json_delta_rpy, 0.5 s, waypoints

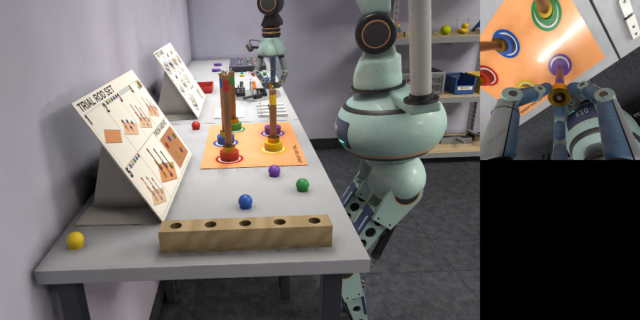R 284 -72 171, 0 1 -100, -94 -34 0, 29, tips 0 -23 145, 19 11 145, -20 11 145. Base. Camera 391 1320 433, 1 -94 -35, -100 1 -4

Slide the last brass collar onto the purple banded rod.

{"arm": {"position": {"x": -0.2, "y": -1.0, "z": -21.5}, "rotation": {"roll": 8.7, "pitch": -1.4, "yaw": -0.1}, "grip": 0.11, "thumb": {"thumb_x": 0.0, "thumb_y": 0.9, "thumb_z": 0.0}, "index": {"index_x": -2.7, "index_y": -0.8, "index_z": -1.0}, "middle": {"middle_x": 4.8, "middle_y": -0.9, "middle_z": -1.8}}, "base": {"forward": -0.2, "left": 0.0, "turn_left": 0.0}}
